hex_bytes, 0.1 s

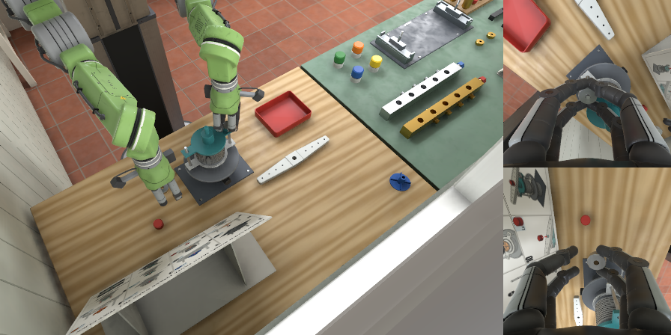R -217 764 396, 1 100 -1, -57 1 82, 26, tips 18 -20 147, 18 22 147, -18 22 147, -18 -21 146. L -65 728 574, -1 100 0, -14 0 -99, 0, tips 20 5 144, 18 -4 145, -18 -6 145, -18 6 146. Base. Camera 901, 0 85 52, 100 0 0

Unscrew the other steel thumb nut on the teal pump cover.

85F87B794800800800CF68008008008008008008008008008008008007F97FE7F77FB80E52CFFF800800800800800800800800800800800800800800800
